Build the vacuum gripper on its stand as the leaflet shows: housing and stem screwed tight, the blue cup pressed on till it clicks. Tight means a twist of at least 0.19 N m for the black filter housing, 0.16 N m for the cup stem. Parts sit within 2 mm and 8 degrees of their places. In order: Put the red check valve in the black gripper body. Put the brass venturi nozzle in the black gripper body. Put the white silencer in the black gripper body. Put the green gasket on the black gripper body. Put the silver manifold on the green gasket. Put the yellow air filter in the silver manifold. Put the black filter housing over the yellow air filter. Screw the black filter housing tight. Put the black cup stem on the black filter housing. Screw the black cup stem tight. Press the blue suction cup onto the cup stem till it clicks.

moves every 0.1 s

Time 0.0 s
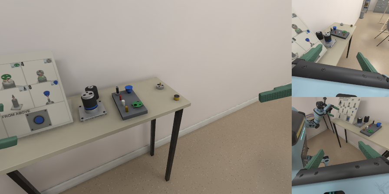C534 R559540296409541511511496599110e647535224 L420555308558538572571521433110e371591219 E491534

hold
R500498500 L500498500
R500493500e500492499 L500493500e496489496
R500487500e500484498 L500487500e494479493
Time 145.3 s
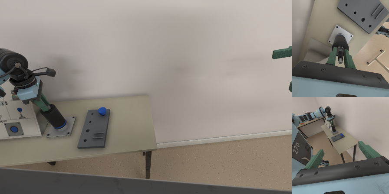C546 R571542318414541531533496594110e641546232 L392610348500600499530499405023e362565278 E504546

L499500500500554499500
L499500500500554498500
L500500500500553498500
L500500500500545499500
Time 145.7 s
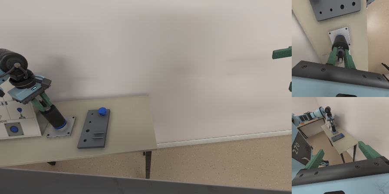C546 R571542318414541531533496594110e641546232 L391610348501600499454500411023e361564278 E504546

L499500500500535499500
L499500500500524499500
L499500500500516499500
L500500501500512499500
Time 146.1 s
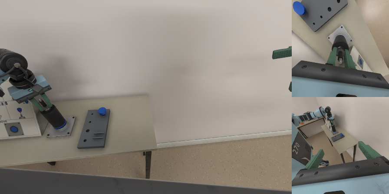C546 R571542318414541531533496594110e641546232 L391610348501600499428500431023e361564278 E504546

L500500501501511500500
L499500500501511500500
L499500500500512499500
L499500501500512499500
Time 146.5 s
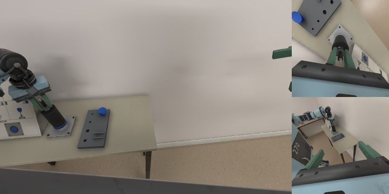C546 R571542318414541531533496594110e641546232 L391610348501600499417500445023e361564278 E504546

L500500501501511499500
L500500501501511500500
L499500501501512500500
L499500500501512499500
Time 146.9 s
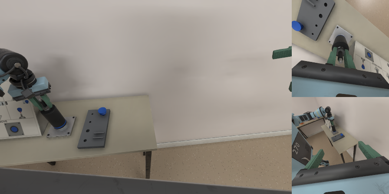C546 R571542318414541531533496594110e641546232 L392610348501600499408500460023e361564278 E504546

L499500500501511499500
L500500501501511500500
L500500501500512500500
L500500501500510499500
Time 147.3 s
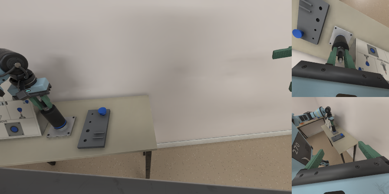C546 R571542318414541531533496594110e641546232 L392610348501600499403501475023e361564278 E504546

L499500500501507499500
L499500500501505499500
L500500501500504500500
L500500501500504500500
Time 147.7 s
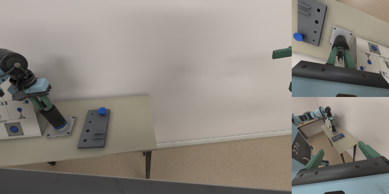C546 R571542318414541531533496594110e641546232 L391610348501600499402501481023e361563278 E504546

L500500501501504499500
L499500500500503500500
L499500500500502500500
hold
hold
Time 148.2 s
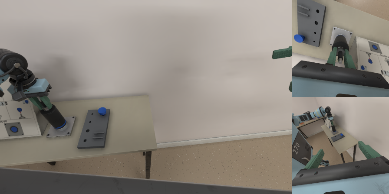C546 R571542318414541531533496594110e641546232 L391610348501600499401501484023e361563278 E504546

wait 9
L500500501500501500540
L500500501500501500540
L500500500500500499538
hold
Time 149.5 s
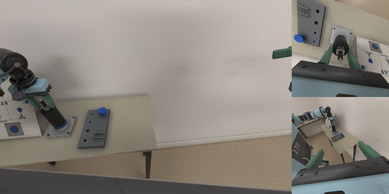C546 R571542318414541531533496594110e641546232 L392610348501600499401501485055e361563278 E504546

L500500500500500500500
L500500500
L500498500
L500494500
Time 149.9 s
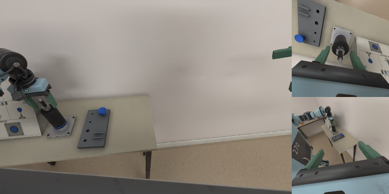C546 R571542318414541531533496594110e641546232 L391609348501600499401501485064e361563278 E504546

L500488500500498500500
L500483500499494500500
L502478500498487499500
L505473500497479499500
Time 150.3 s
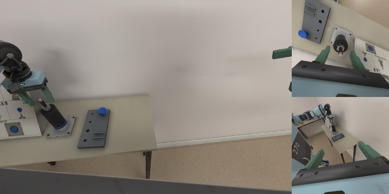C546 R571542318414541531533496594110e641546232 L392601348502600497404502471064e361562279 E504546

L509470502496473499500
L517472504495469498500e508489516
L524479506495466497500e507484516
L528490507495465496500e508490514
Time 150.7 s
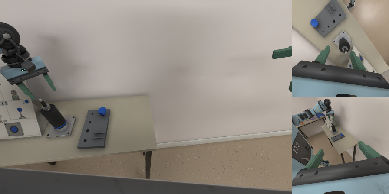C546 R571543318414541531533496594110e641546232 L400591350508599493428501431064e364557285 E504546

L531502508496465496500e509501513
L531509509497466496500
L529515508497466495500
L526515508498465495500
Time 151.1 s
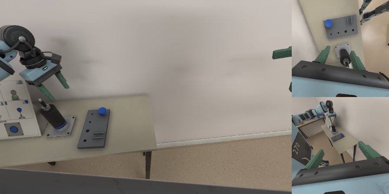C546 R571542318414541531533496594110e641546232 L413595353518598494471500404064e368559289 E504546

L525517508499465495500
L524519508500466494500
L523520508501466494500
L522520508501465495500
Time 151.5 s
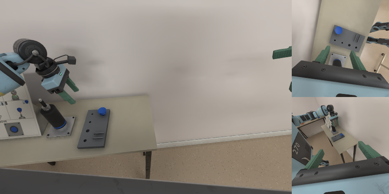C546 R571542318414541531533496594110e641546232 L423603357526596506522500402064e369564289 E504546

L522521508501465495500
L521523508502466495500
L520524509503466496500
L519525509504466496500
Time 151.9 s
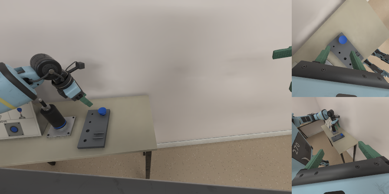C546 R571542318414541531533496594110e641546232 L432613361525594522567500426064e370569288 E504546

L518526508504466496500
L517528507504466497500
L515528507505468498500
L512526506504473498500
